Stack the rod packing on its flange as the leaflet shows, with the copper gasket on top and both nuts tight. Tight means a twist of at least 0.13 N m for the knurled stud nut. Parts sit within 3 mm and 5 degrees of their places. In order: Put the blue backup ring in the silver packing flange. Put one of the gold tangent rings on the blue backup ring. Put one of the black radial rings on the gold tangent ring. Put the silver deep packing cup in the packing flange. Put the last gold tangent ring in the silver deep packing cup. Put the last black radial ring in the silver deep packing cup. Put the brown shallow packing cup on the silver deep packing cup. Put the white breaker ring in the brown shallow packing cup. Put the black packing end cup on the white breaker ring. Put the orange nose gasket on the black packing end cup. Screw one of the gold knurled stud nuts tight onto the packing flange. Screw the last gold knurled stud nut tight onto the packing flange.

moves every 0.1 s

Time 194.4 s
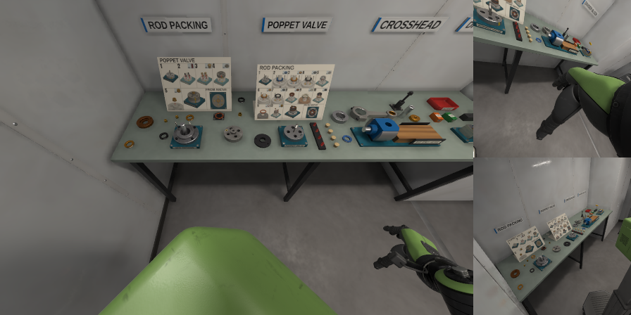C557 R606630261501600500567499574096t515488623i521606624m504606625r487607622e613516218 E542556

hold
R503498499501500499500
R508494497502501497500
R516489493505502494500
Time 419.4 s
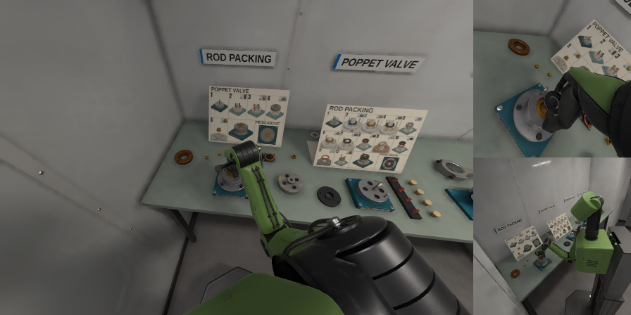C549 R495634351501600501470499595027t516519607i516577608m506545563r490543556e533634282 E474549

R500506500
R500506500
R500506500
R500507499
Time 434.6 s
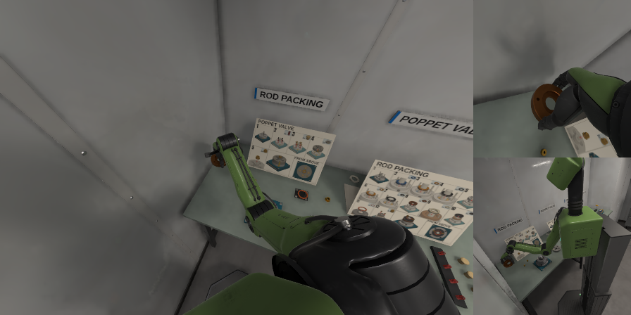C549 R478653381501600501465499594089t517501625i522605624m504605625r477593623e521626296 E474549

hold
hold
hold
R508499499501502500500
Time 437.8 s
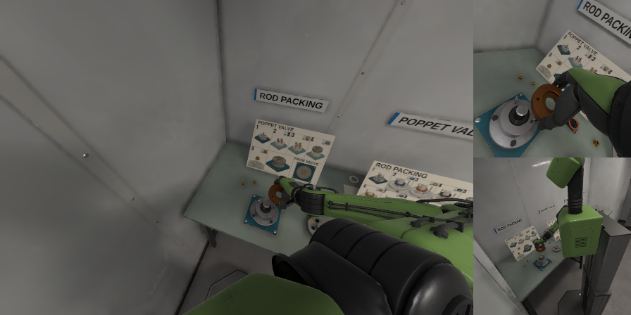C549 R546657333489599509497491600089t517501625i522605624m503605625r477593623e615581273 E474549

Re500500503
Re500500503 B500500501
Re500500503 B500500510
Re500500503 B500500528
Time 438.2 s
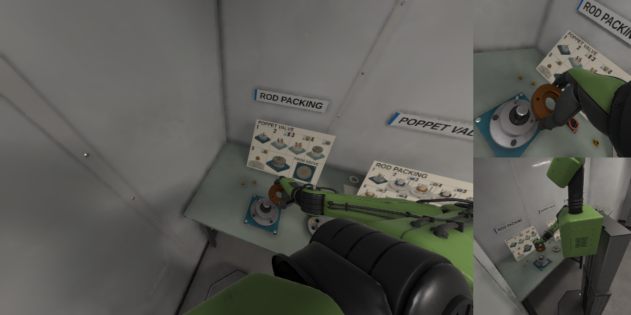C549 R547657333489599509497491600089t517501625i522605624m503605625r477593623e615581273 E474549

R498497500e500500503 B500500547
Re500501503 B500500560
Re500500503 B500500563
Re500500503 B500500557
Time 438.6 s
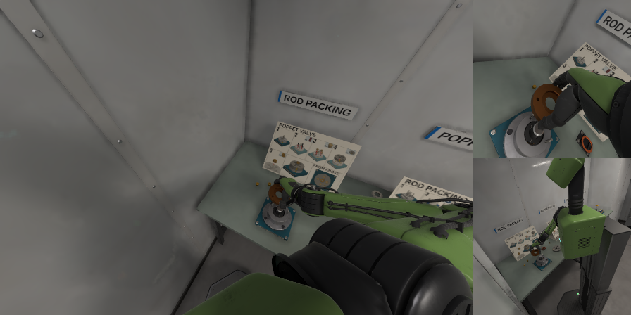C549 R546656333489599509497491600089t517501625i522605624m503605625r477593623e615581273 E474549

Re500500502 B500500544
Re500500502 B499500524
Re500500503 B494500507
Re500500503 B482500495
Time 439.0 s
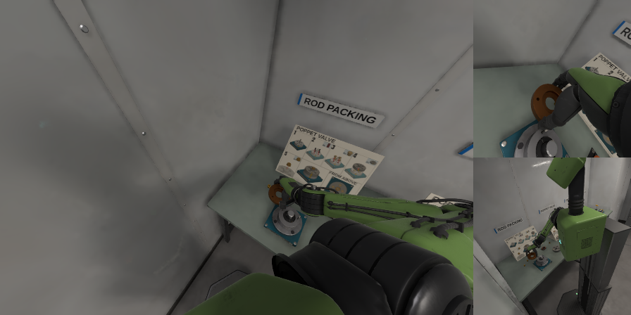C549 R547657333490599509497491600089t517501625i522605624m503605625r477593623e616581272 E474549

Re500500503 B467500491
Re500500503 B453500490
Re500501502 B445500489
Re500501502 B443500488
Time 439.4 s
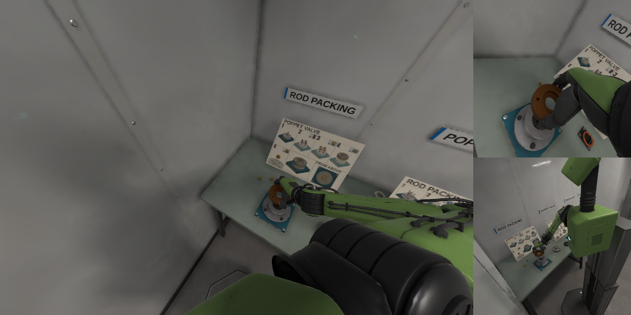C549 R547657333489599509497491600089t517501625i522605624m503605625r477593623e615581273 E474549

Re500501502 B448500488
Re500500503 B458500490
Re500500503 B474500494
Re500500503
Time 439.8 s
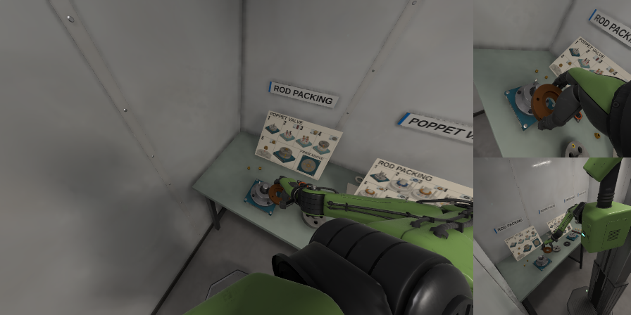C549 R546656334489599509497490599089t517501625i522605624m503605625r477593623e614581274 E474549

Re500499504
Re500499504
Re500499504
Re500499503
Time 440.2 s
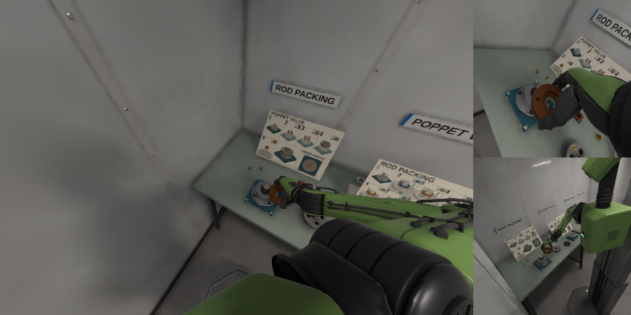C549 R547657333490599509497491600089t517501625i522605624m503605625r477593623e616581272 E474549

Re500500503
Re500500503
Re500500503
Re500500503
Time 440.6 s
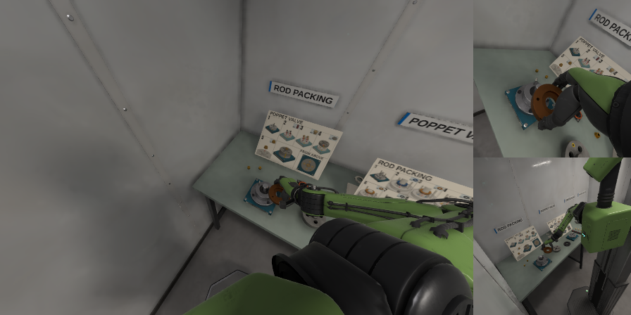C549 R546657333489599509497491600089t517501625i522605624m503605625r477593623e615581273 E474549

Re500500503
R500497498
hold
hold
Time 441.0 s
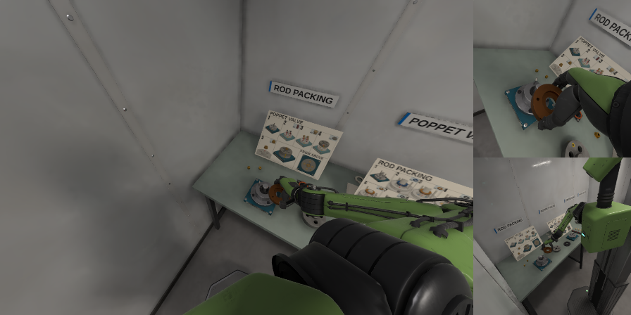C549 R546656333489599509497491600089t517501625i522605624m503605625r477593623e615581273 E474549

hold
R499498501500499500500
R500498502500497500500
R500498503500495499500
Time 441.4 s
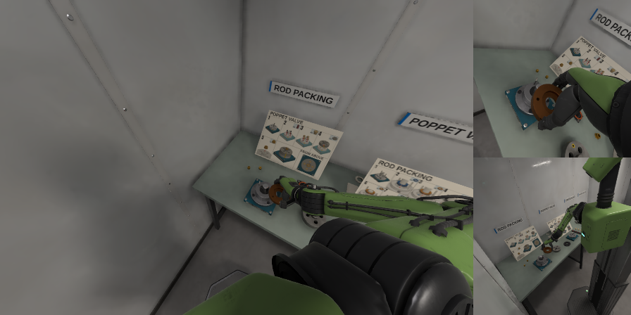C549 R547657334489599508495491600089t517501625i522605624m503605625r477593623e615579275 E474549

R499499504500493499500
R499500506500490499500
R499500508500487499500
R499500510500485499500
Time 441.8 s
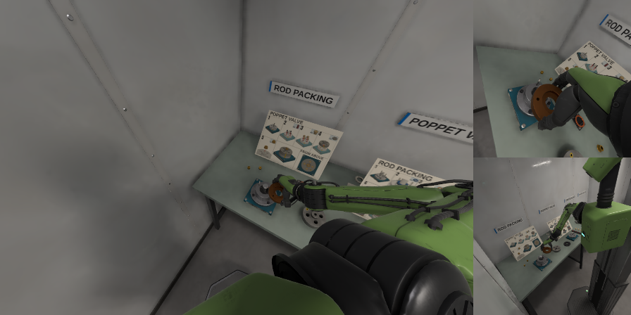C549 R547658336490599506482492598089t517501625i522605624m503605625r477593623e615573281 E474549

R499501511500483499500
R500501511499480499500
R500500511499479499500
R500499511500477499500
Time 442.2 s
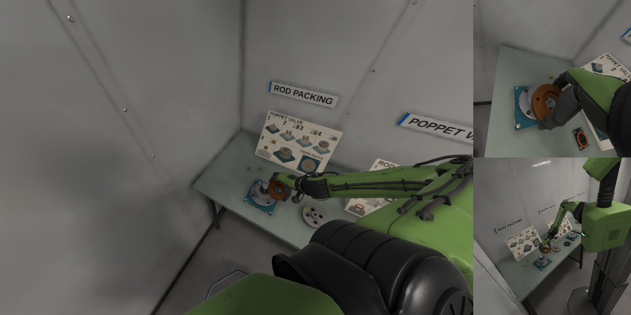C549 R547659340490599502456493590089t517501625i522605624m503605625r477593623e613563290 E474549

R501497511500476499500
R502495510500474498500
R503492510501472498500
R502489509501470498500
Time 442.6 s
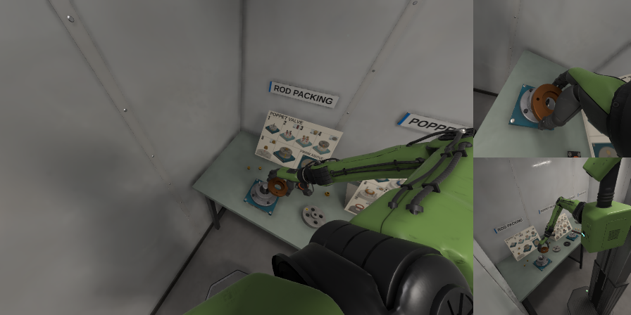C549 R548658344492600499426495567089t517501625i522605624m503605625r477593623e608555299 E474549

R502486508501467497500
R500484507501465496500
R498482507501463496500
R496480507501461496500
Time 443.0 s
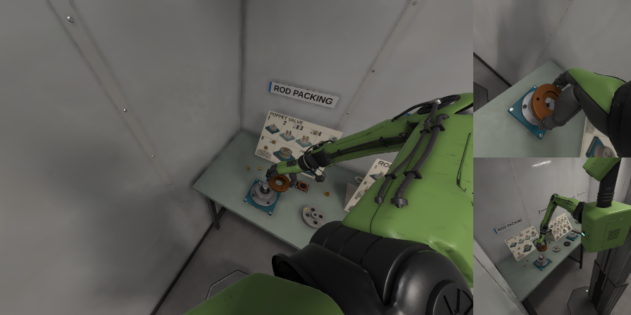C549 R550652346497600497403498524089t517501625i522605624m503605625r477593623e598545311 E474549

R494479507502460497500
R492479507502461497500
R490480507501464498500
R488481507501467498500
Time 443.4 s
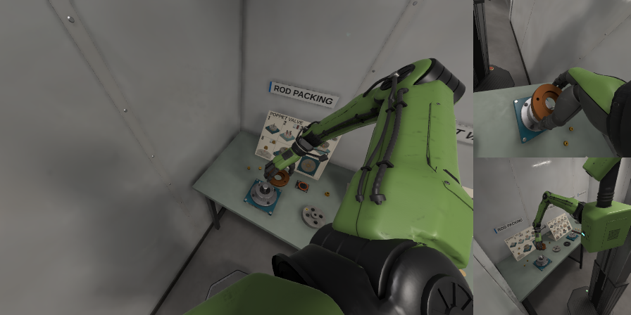C549 R548645349502600500405502470089t517501625i522605624m503605625r477593623e582536323 E474549

R486483507501470499500
R485484507501473500500
R485484506501477500500
R486486505500481501500
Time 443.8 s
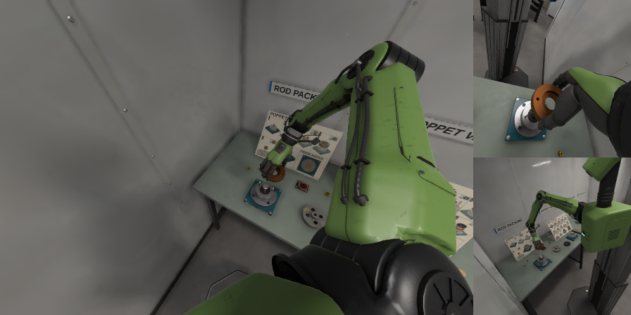C549 R544640351503600502421503438089t517501625i522605624m503605625r477593623e568532329 E474549

R488487503500484501500
R490489502500488501500
R492492501500492500500
R495495501500496500500
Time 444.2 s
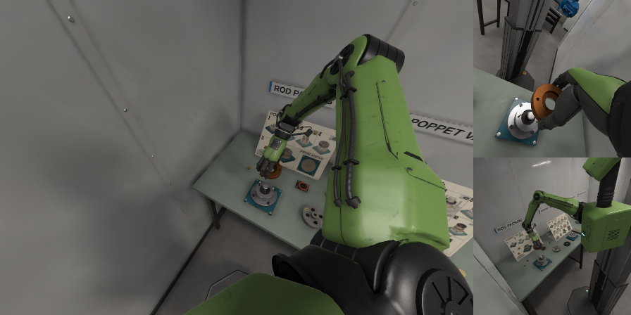C549 R539635353501600502437502423089t517501625i522605624m503605625r477593623e560530331 E474549

hold
R499497500
hold
R499497499
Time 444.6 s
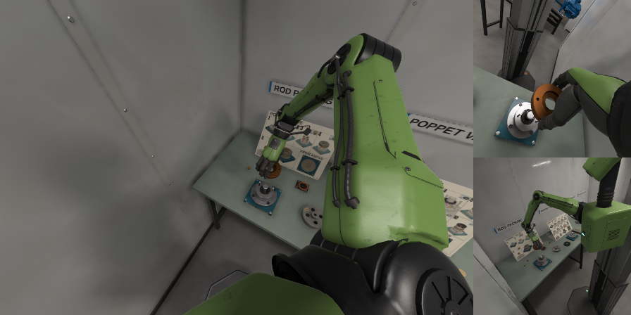C549 R538635353501600502438503422089t517501625i522605624m503605625r477593623e559530332 E474549

hold
hold
R498497499
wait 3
R499500499e500503499
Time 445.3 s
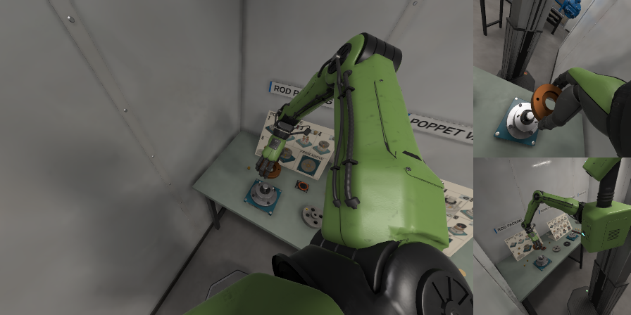C549 R538635353501600502438503422089t517501625i522605624m503605625r477593623e560530332 E474549

R499505499e500508499
R499512499e500514500
R499519500e499519500
R499525500e498524501
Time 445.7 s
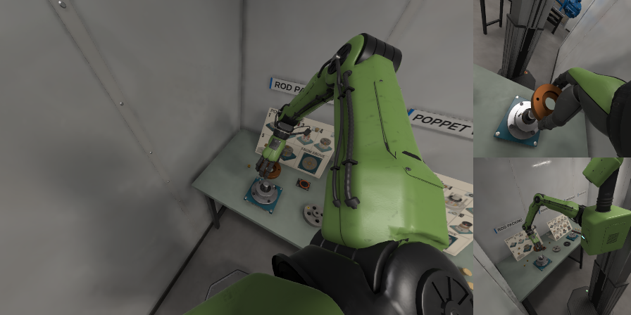C549 R538635353501600502438503422089t517501625i522605624m503605625r477593623e560530332 E474549

R498525500e498524501
R498523500e499523500
R498520500e500522500
R499521500e500522500
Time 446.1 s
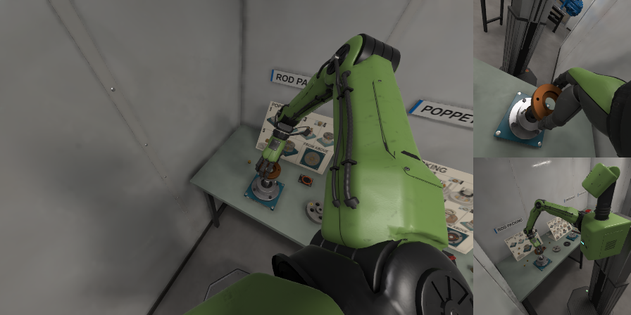C549 R538636353502600503438503422089t517501625i522605624m503605625r477593623e559529332 E474549

R499521500e500522500
R499523500e499523500
R498522500e499523500
R498521500e499522500
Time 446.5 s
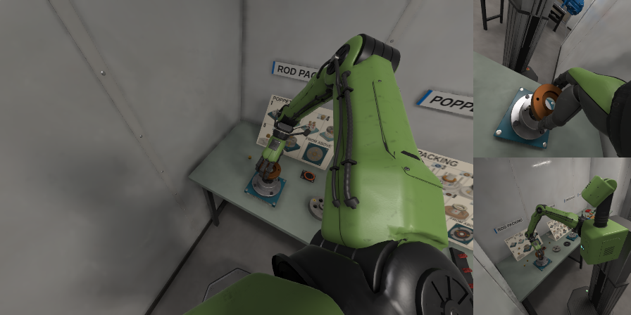C549 R538636353502600503438503422089t517501625i522605624m503605625r477593623e559529332 E474549

R498518500e500521499
R499513500e501518499
R499505500e501510499
hold
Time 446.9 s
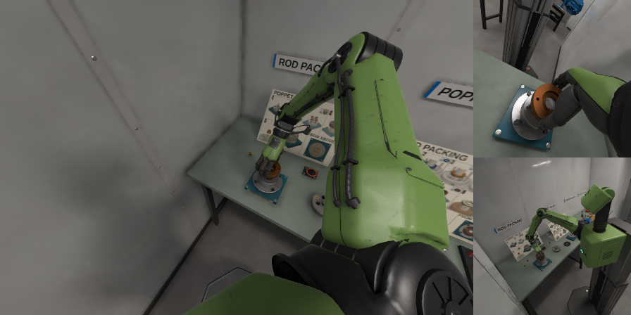C549 R538634353501600502437502422089t517501625i522605624m503605625r477593623e559529331 E474549

hold
R499497498500499500500
hold
R500498500
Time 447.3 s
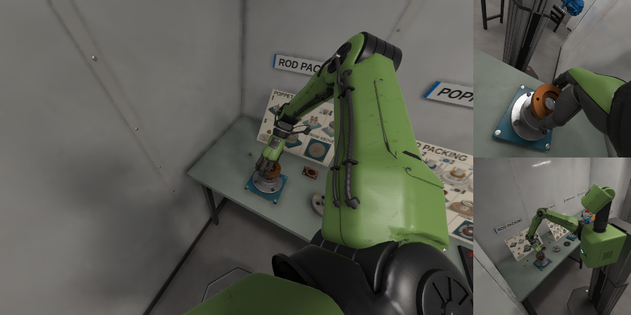C549 R538634353501600502438502421089t517501625i522605624m503605625r477593623e559530332 E474549

R501498499500499501500
R502498498499498501500
R502497498
hold
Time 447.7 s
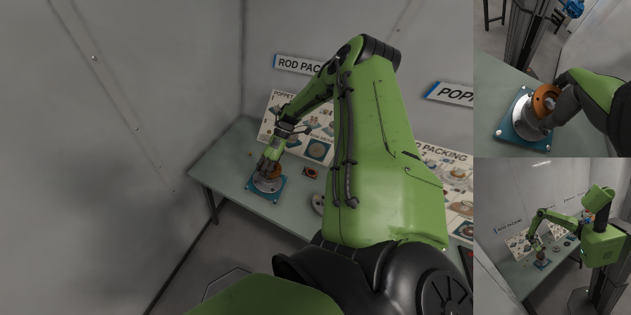C549 R539635353500600501439501420089t517501625i522605624m503605625r477593623e559530332 E474549

hold
hold
R500498500
R501497500501500501500
R501497500
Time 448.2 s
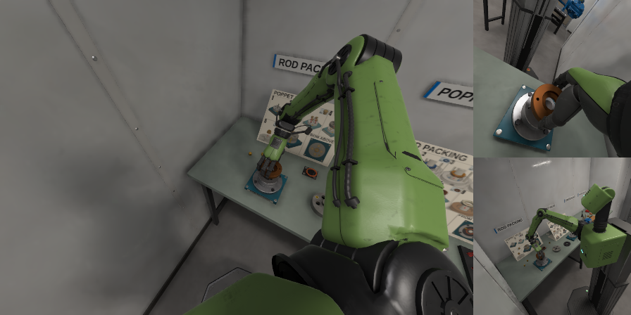C549 R539634353499600501439501420089t517501625i522605624m503605625r477593623e560530332 E474549

hold
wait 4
R499498499
R499499499
R499500500
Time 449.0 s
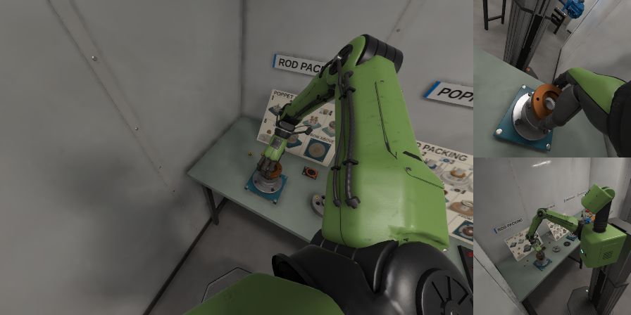C549 R539635353499600502439501420089t517501625i522605624m503605625r477593623e560530332 E474549

R499500500e499503500
R499501500e499505500
R499501500e499505500
R500501500500500500500e499504500
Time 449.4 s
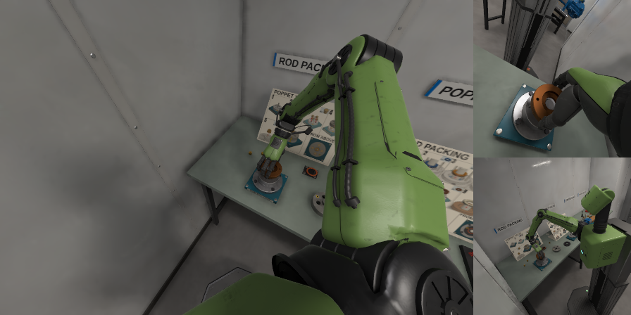C549 R539635353499600502439501420089t517501625i522605624m503605625r477593623e560530332 E474549

R499501499e500504500
R499502499e499505500
R499502499e499506500
R499502499e499506500
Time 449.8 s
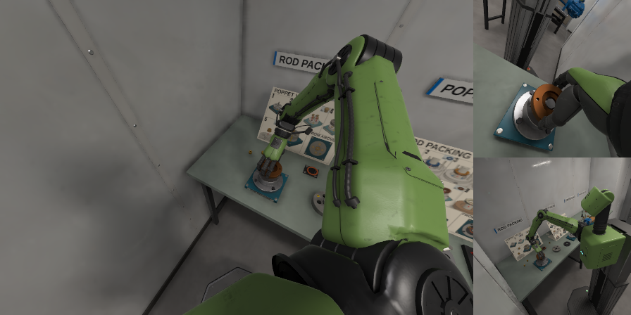C549 R539635353499600501439501420089t517501625i522605624m503605625r477593623e560530332 E474549

R499502499e500506500
R499503499e500506500
R499503499e500506500
R499503499e499506500
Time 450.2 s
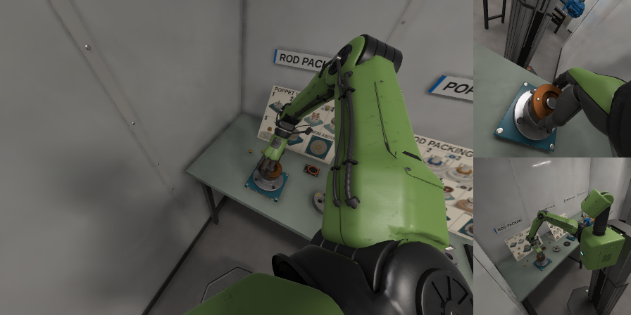C549 R539635353499600501439501420089t517501625i522605624m503605625r477593623e560530332 E474549

R499503499e499506500
R499503499e499506500
R499502499e499506500
R499502499e499505500
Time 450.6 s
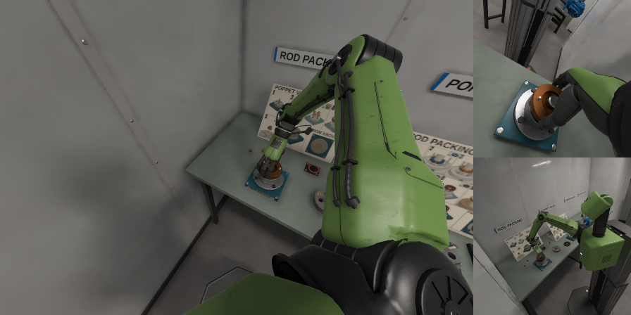C549 R539635353499600501439501420089t517501625i522605624m503605625r477592623e560530332 E474549

R500502499e499505500
R500502499e500504500
R499502499e500504500
R499502499e499505500
